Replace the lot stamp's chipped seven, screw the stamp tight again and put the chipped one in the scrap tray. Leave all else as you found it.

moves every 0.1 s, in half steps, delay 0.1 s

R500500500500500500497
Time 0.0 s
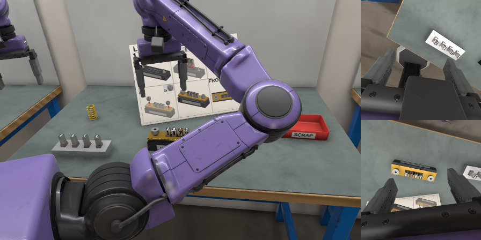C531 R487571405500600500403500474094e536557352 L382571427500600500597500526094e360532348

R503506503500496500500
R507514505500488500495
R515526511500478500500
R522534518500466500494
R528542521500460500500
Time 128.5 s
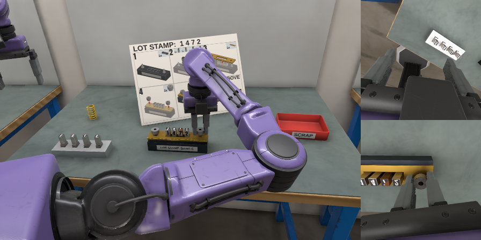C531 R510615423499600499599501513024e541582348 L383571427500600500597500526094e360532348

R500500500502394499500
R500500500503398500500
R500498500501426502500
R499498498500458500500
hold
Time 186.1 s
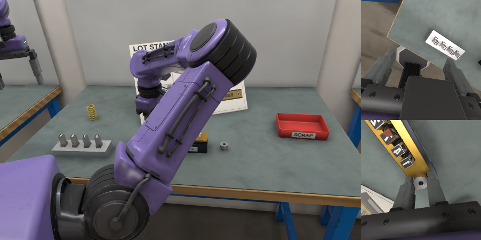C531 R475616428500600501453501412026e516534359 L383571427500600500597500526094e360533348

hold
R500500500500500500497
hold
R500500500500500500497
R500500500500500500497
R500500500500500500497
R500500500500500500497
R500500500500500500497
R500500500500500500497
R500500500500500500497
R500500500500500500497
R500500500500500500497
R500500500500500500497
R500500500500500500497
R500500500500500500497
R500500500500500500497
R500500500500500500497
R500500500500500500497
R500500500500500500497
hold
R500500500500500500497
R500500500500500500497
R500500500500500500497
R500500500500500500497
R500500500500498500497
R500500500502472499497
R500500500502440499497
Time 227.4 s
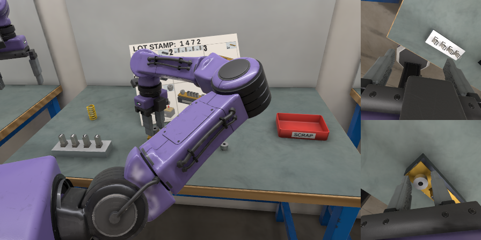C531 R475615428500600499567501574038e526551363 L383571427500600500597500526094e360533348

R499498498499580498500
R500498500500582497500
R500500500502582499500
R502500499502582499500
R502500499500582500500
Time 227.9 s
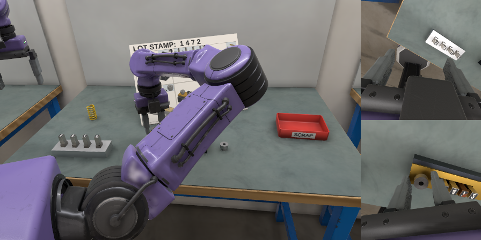C531 R474615428500600499596500527038e524545362 L382571427500600500597500526094e360533348

R500498500499582498500
R500498500499582498500
R500498500499582498500
R500500500499582498500
R500500500500582500500
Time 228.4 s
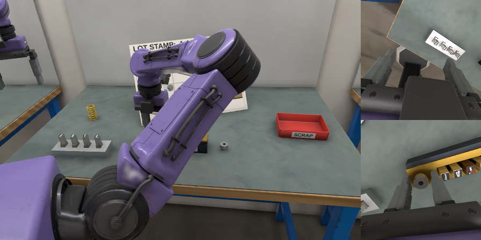C531 R475615428500600498595499470038e519538360 L382571427500600500597500526094e360533348

R500500500500582500500
R500500500500582497500
R500500500500582497500
R500498500499582498500
R499498498500582500500
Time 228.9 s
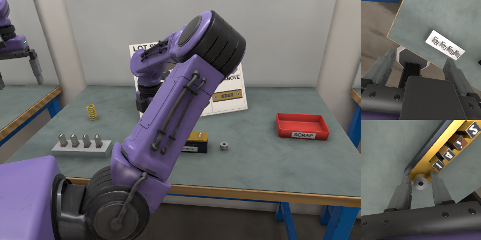C531 R475615428500600498563499422038e512531359 L383571427500600500597500526094e360533348

R499498498500582500500
R499500498499582498500
R500500500499582498500
R498500501499582498500
R500500500500582497500
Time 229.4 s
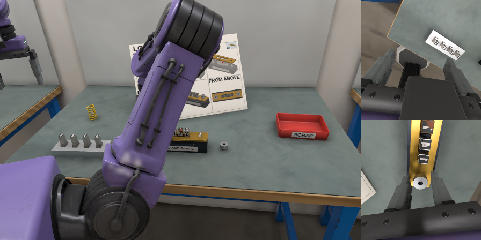C531 R475615427499600498510498401038e503524358 L382571427500600500597500526094e360533348

R500500500500582497500
R500500500502582499500
R500498500500582500500
R500498500500576500500
R500498500500554500500
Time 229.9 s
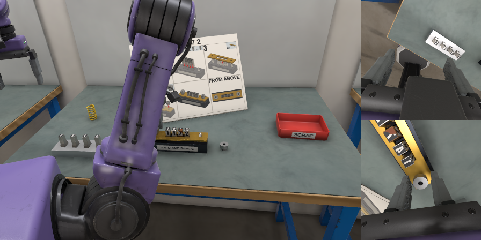C531 R475615427499600498454498411038e493519357 L382571427500600500597500526094e360533348

hold
hold
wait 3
R500500500
hold
hold
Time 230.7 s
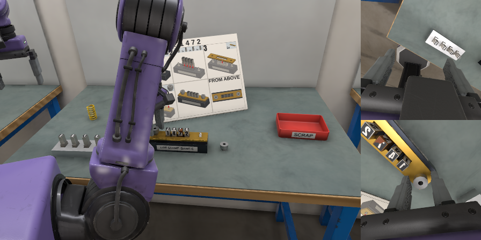C531 R475615427499600498439498421038e489518357 L382571427500600500597500526094e360533348

R500500500500500500497
R500500500500500500497
R500500500500500500497
hold
R500500500500500500497
hold
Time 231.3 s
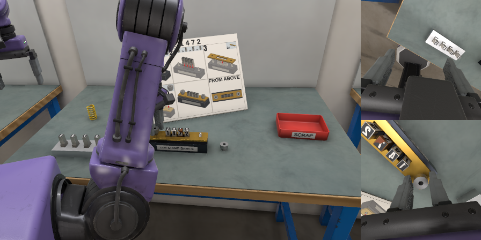C531 R475615428499600498439498421032e489518357 L382571427500600500597500526094e360533348

R500500500500500500497
hold
R499500498500500500497
hold
R500500500500500500497
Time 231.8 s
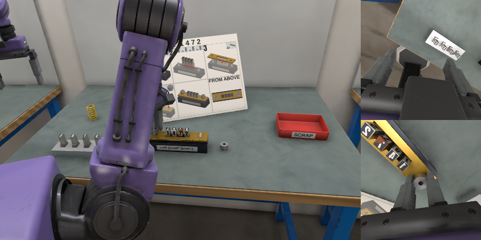C531 R475615428499600498439498421024e489518357 L382571427500600500597500526094e360533348

hold
R500500500500500500497
R500500500500500500497
R500500500500500500497
R500500500500500500497
R500500500500500500497
R500500500500500500497
R500500500500500500497
R500500500500500500497
R500500500500500500497
R500500500500500500497
R500500500500500500497
R500500500500500500497
R500500500500500500497
R500500500500500500497
R500500500500500500497
R500500500500500500497
R500500500500500500497
R500500500500500500497
R500500500500500500497
R500500500500500500497
R500500500500500500497
R500500500500500500497
R500500500498480501497
R499500498498448501497
R500500497498418501500
R500498497500400503500
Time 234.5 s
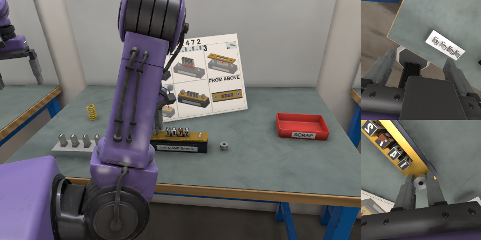C531 R475615428499600498446498416024e491518357 L382571427500600500597500526094e360533348

R500498497500396503500
R500498497500394503500
R499498498500394503500
R500498500500394503500
R500498500501394502500
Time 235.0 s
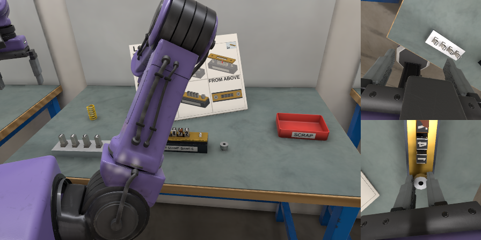C531 R475615428500600498515498401024e502523358 L382571427500600500597500526094e360533348

R500500500501394502500
R500500500501394502500
R502500499501394502500
R502500499500394503500
R502500499500394503500
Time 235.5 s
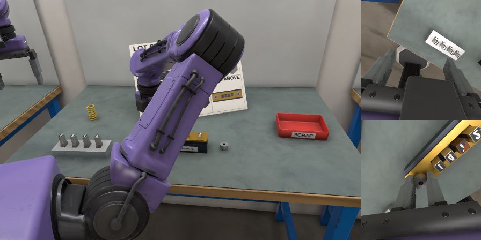C531 R475615428500600498578499438024e512531359 L382571427500600500597500526094e360533348

R500498500500394503500
R500500500501394502500
R500500500501394502500
R500500500501394502500
R500500500500394503500
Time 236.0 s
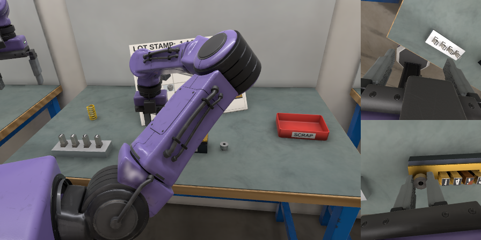C531 R475615428501600499600499508024e520539361 L382571427500600500597500526094e360533348

R500500500500394503497
R500498500500394503497
R500500500500414503500
R500500500500446503500
hold
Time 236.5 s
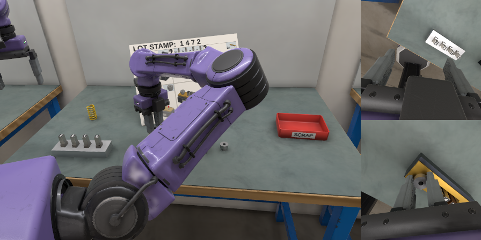C531 R475615428501600499569500572024e525547362 L382571427500600500597500526094e360533348

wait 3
R500500500500500500497
R500500500500500500497
R500500500500500500497
R500500500500500500497
R500500500500500500497
R500500500500500500497
R500500500500500500497
R500500500500500500497
R500498500500500500497
R500498500500500500497e504508502
R500498500500500500497
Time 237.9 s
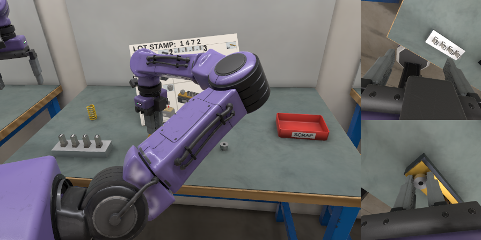C531 R475615428500600499561501579024e525548362 L382571427500600500597500526094e360533348

R500496500500500500497
R500500500500500500497
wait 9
R500500500500500500497
R500500500500500500497
R500500500500500500497
hold
R500500500500500500497
R500500500500500500497
R500500500500500500497
R500500500500500500497
R500500500500500500497
R500500500500500500497
R500500500500500500497
R500500500500500500497
R500500500500500500514
hold
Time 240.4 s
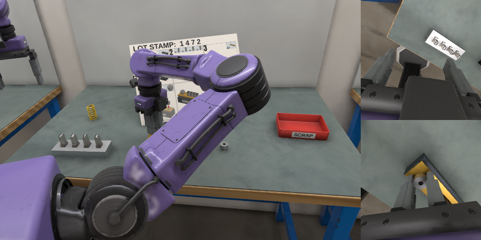C531 R475615428500600499561501579024e526549362 L382571427500600500597500526094e360533348

hold
hold
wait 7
R500500500500506500500
R500500500500528500500
R500500500500554500500
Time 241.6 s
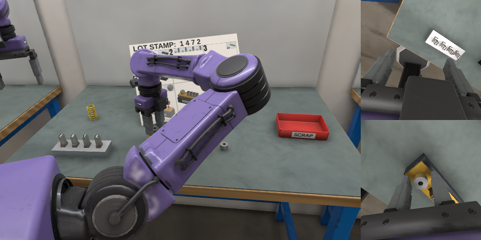C531 R475615428500600499563501578038e526549362 L383571427500600500597500526094e360533348

R499498498499572498500
R499498498499580498500
R499498498500582497500
R500500500502582499500
R500500500502582499500
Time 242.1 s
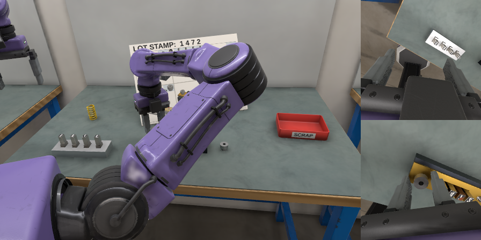C531 R474615428500600499592500538038e523544362 L382571427500600500597500526094e360533348

R500500500500582500500
R500498500499582498500
R500500500499582498500
R500500500499582498500
R500500500500582500500
